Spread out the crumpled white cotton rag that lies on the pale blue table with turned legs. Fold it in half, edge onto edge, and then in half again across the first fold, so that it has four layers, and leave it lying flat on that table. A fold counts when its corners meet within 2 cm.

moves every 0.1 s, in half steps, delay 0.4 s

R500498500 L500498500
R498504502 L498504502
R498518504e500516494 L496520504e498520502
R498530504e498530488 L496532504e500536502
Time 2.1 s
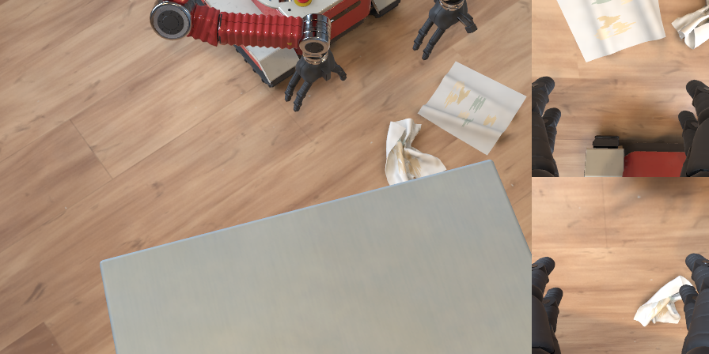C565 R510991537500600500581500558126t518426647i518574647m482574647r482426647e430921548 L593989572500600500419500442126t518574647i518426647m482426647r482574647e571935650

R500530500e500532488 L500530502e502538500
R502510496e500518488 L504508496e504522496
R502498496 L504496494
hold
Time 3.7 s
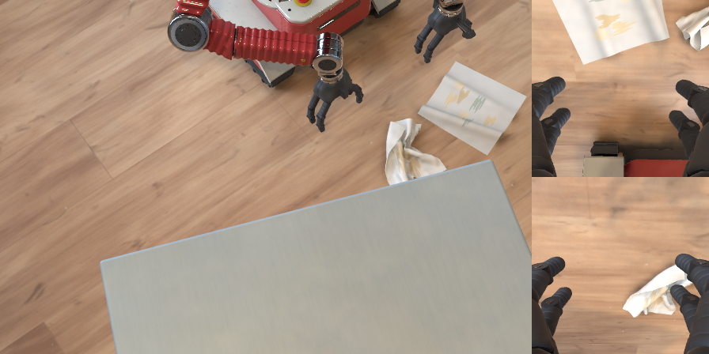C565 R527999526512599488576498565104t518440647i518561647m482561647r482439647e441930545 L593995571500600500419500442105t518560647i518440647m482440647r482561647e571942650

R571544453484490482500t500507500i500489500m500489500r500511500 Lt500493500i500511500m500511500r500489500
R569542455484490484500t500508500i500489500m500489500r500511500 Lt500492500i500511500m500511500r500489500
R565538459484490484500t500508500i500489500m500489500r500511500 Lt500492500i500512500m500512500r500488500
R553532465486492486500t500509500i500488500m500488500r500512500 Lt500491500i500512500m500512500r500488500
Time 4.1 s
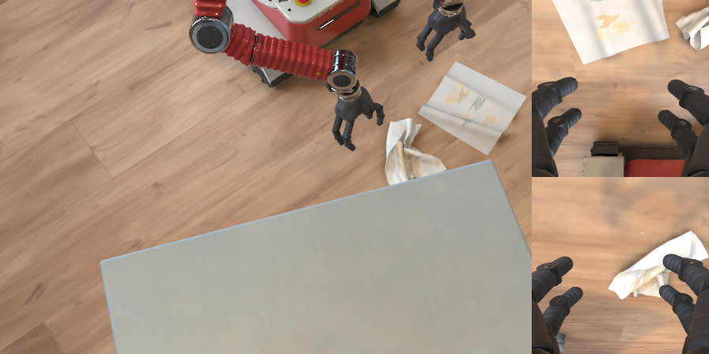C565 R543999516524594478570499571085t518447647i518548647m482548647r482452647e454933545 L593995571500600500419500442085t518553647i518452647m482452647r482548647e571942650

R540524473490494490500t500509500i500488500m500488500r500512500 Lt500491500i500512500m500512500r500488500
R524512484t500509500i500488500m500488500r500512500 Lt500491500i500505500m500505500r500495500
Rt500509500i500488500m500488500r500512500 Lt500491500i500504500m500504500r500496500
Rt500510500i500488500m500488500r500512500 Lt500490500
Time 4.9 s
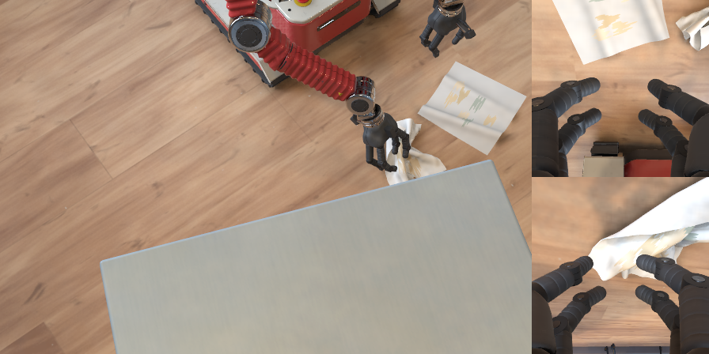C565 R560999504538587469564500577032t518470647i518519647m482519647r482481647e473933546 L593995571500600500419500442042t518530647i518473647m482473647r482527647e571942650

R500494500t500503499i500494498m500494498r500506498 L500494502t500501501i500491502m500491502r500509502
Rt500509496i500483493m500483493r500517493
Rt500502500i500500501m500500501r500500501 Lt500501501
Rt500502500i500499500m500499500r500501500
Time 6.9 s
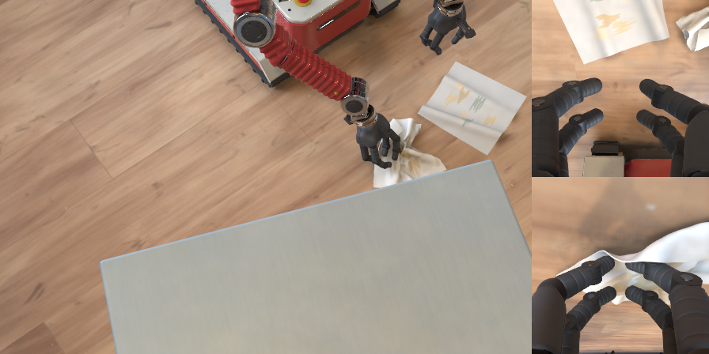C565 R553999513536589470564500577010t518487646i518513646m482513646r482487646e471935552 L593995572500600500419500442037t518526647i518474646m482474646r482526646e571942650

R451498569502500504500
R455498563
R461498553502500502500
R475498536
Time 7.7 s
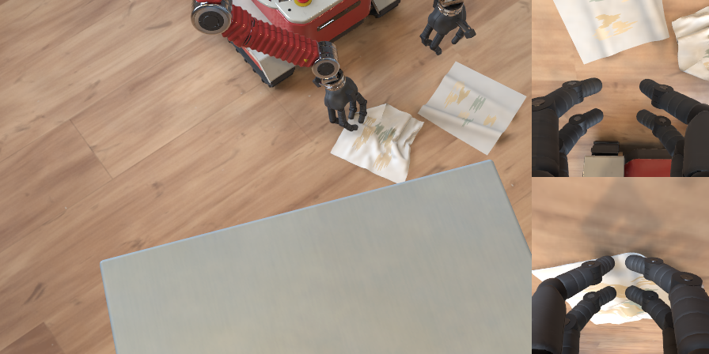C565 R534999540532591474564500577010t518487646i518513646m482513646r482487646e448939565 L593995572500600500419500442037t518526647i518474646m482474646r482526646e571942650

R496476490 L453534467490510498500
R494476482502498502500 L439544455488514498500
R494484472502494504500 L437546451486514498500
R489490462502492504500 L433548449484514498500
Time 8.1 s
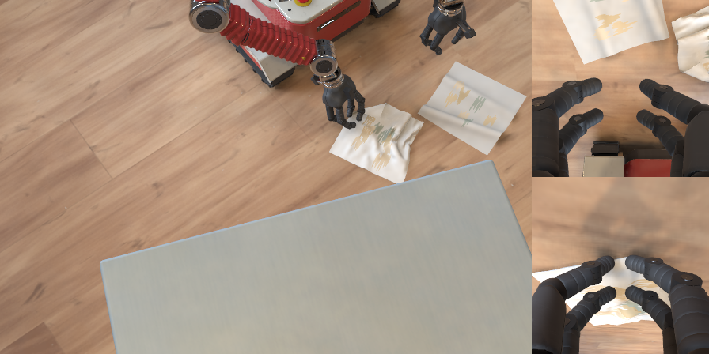C565 R534999539531591474564500577010t518487646i518513647m482513646r482487646e447939565 L590998569500600498417498444040t518528647i518472646m482472646r482528646e570942650

R487494456502492502500 L431548451484514498500e478500484
R485496454502492502500 L431548451484514498500
R487496454502492504500 L433548449484516498500
R489496460502492504500 L433548449484516498500
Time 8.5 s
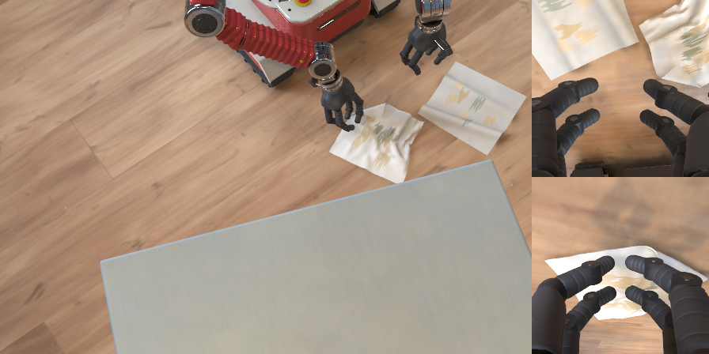C565 R532999534530592476561500579010t518487646i518513647m482513646r482487646e445937559 L578999560500599489412495452044t518530647i518470646m482470646r482530646e563942647

R489496466502494502500 L435550451484514498500
R490496470502496502500 L437550455484516498500
R492498474502496502500 L441550457484516498500
R496498482 L455540465486512498500e493490466
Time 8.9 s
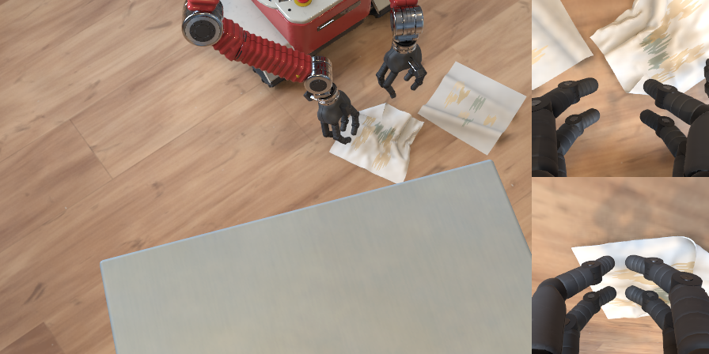C565 R529999525530593479556500583010t518487646i518513647m482513646r482487646e445934551 L563999549500598479408491463045t518530647i518470646m482470646r482530646e559941641

R498498490500498500500 L466528477490508498500e498492472
L482514486494504500500
hold
R500496500
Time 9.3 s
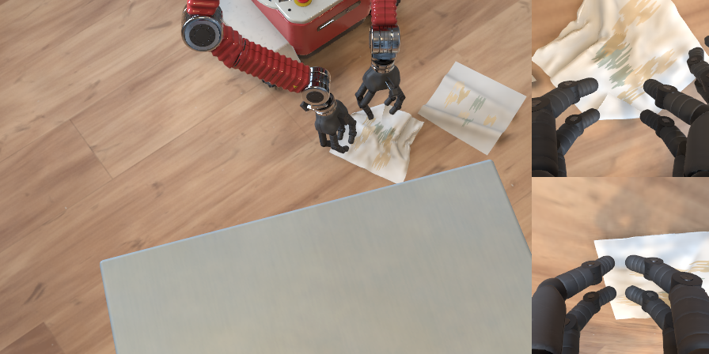C565 R527999519529594481554500584010t518487646i518513647m482513646r482487646e445932547 L550999539498595468404489475045t518530647i518470646m482470646r482530646e555939633

hold
L502500500
L502512498
L504524496
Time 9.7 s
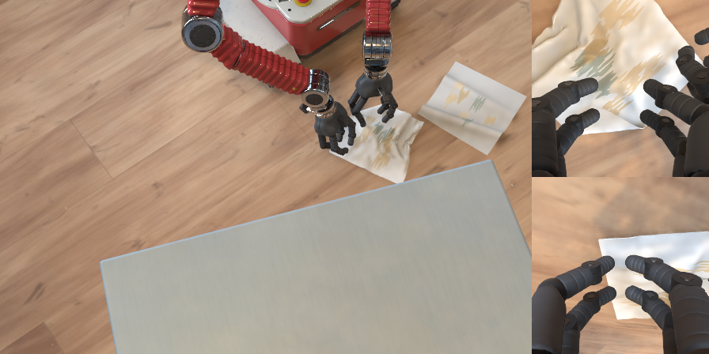C565 R527999519529594482553500585010t518487646i518513647m482513646r482487646e445932546 L548999538497594466404489476045t518530647i518470646m482470646r482530646e555938630

L504528496
L502524500
L496512516
L489502534
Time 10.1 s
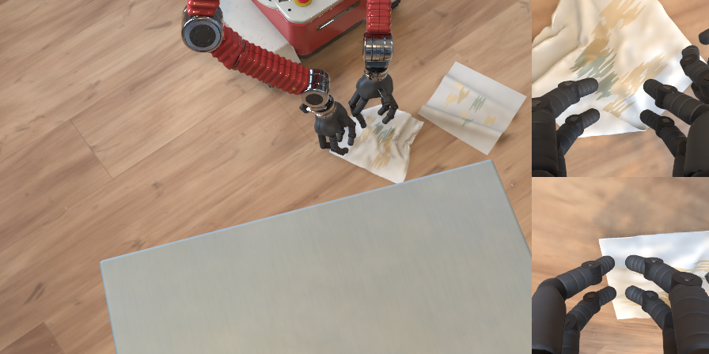C565 R527999519529594481554500584010t518487646i518513647m482513646r482487646e445932546 L548999537497594466404489476045t518530647i518470646m482470646r482530646e555938628

L483498548
L481496554
L481496558
L479498558
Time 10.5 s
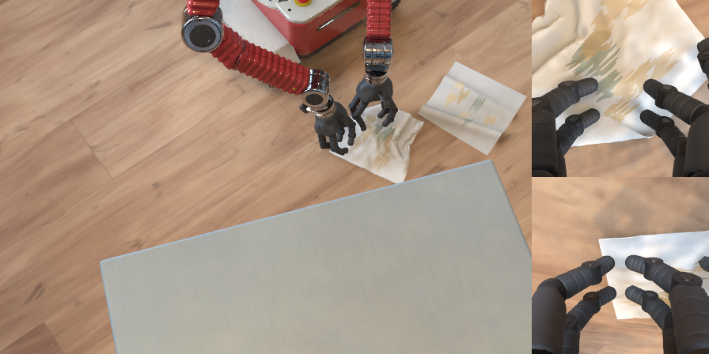C565 R527999519529594481554500584010t518487646i518513647m482513646r482487646e445932546 L547999542497594466404489476045t518530647i518470646m482470646r482530646e554938629

L481498556e493508560
L481494554e495506560
L485480548e493502558
L488468532
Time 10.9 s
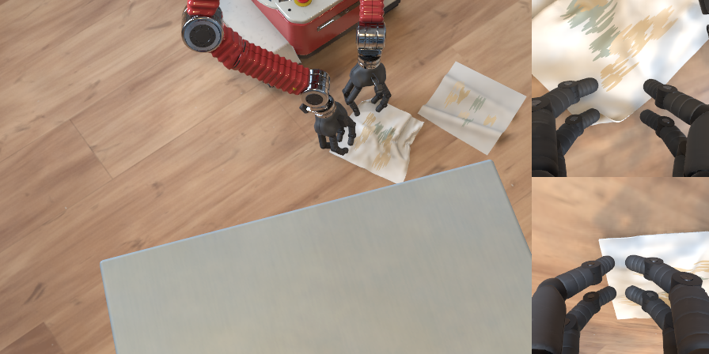C565 R527999519529594481554500584010t518487646i518513647m482513646r482487646e445932546 L543999554497594466404489476045t518530647i518470646m482470646r482530646e551941643

L494476518
L498490506
hold
hold
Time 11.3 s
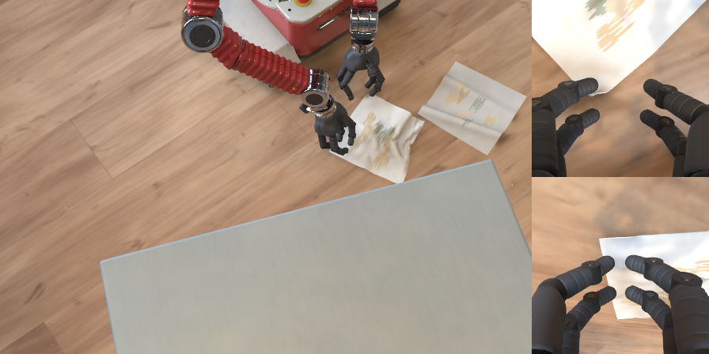C565 R527999519529594481554500584010t518487646i518513647m482513646r482487646e445932546 L540999563497594466404489476045t518530647i518470646m482470646r482530646e550942655

hold
R502502498502500502500 L510500472504500500500
R502508496502500504500 L519504446508500500500
R504512496502500504500 L521508444510500498500
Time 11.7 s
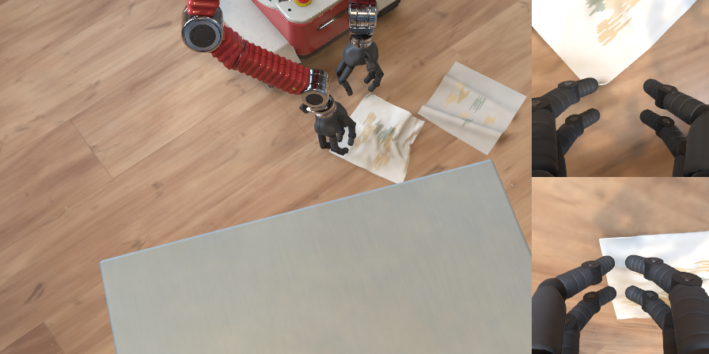C565 R527999519529594481554500584010t518487646i518513647m482513646r482487646e445932546 L540999563497594466404489476045t518530647i518470646m482470646r482530646e549942656

R502512498502500504500 L517512460508500498500
R502512498 L512516474
R498510500 L504518486
R484506506500500502500 L488510502500504500500
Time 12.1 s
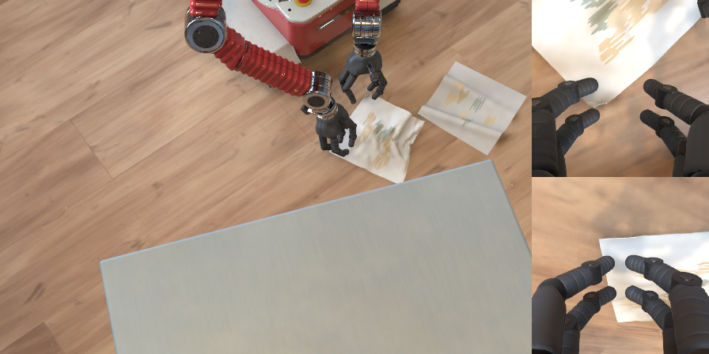C565 R528999518527595483554500584010t518487646i518513647m482513646r482487646e448932546 L543999555498596471403491476045t518530647i518470646m482470646r482530646e551941645

R470500514502500502500 L472500514502508500500
R456500523502500504500 L454498523502510500500e490502516
R448500525502500504500 L446498527502512500500
R446500527504500506500 L446500531502512500500
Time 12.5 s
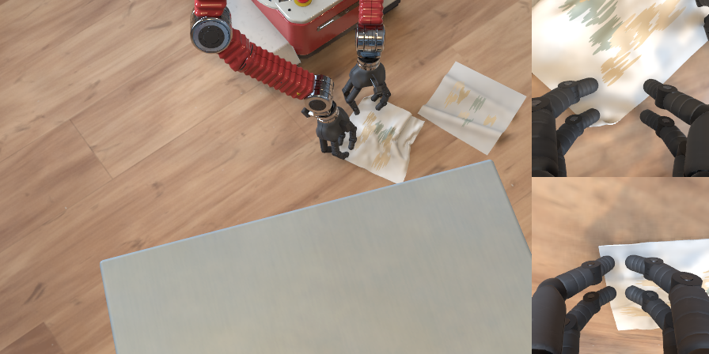C565 R527999519526595483553500585010t518487646i518513646m482513646r482487646e449932546 L544999552498596473403491477045t518530647i518470646m482470646r482530646e551940638

R446500527 L446498529502512502500
R452498523502500504500 L450498525502510502500m500500501
R460498519502500504500 L458498521502508500500
R480498510 L476498512502506500500m500501501
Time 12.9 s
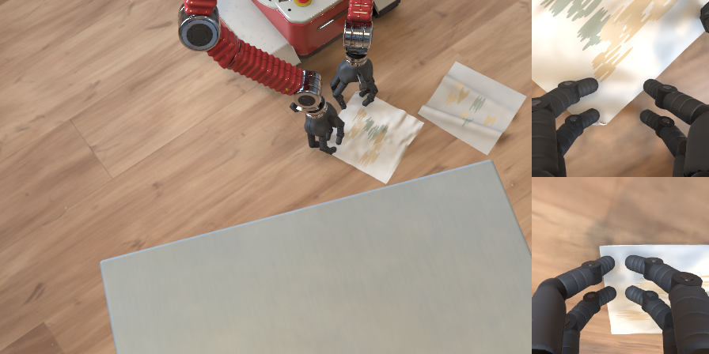C565 R516999524523596486554500584009t518487646i518513646m482513646r482487646e441931547 L533999557496597474401492485045t518530647i518470646m482469646r482530646e548940642

R492498504
hold
Rt500499500 Lm500503500
R500496500500498502500t500497500i500503500m500503500r500497500 L502498500
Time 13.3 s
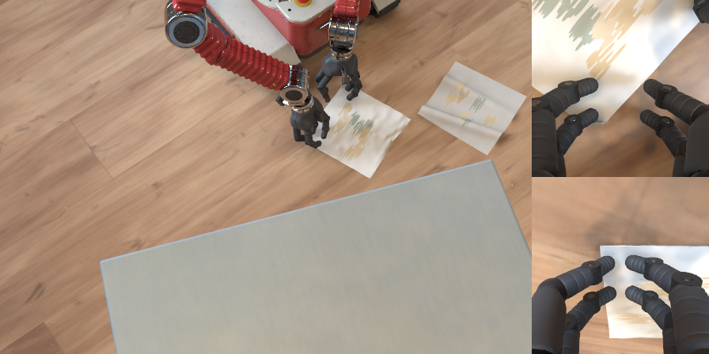C565 R509999528521597487554500584009t518487646i518513646m482513646r482487646e434930549 L525999562494597477401492491045t518530647i518470646m482468647r482530646e544940645

R508482496500484504500t500492500i500507500m500506500r500494500 L512484496502506500500
R518466490498470504500t500489500i500512500m500509500r500491500 L522468490504514498500m500504499
R518468490498466504500t500489500i500511500m500511500r500489500 L524470488504516496500m500501499
R512482492498464506500t500490500i500511500m500512500r500488500 L518484492504518496500m500499500
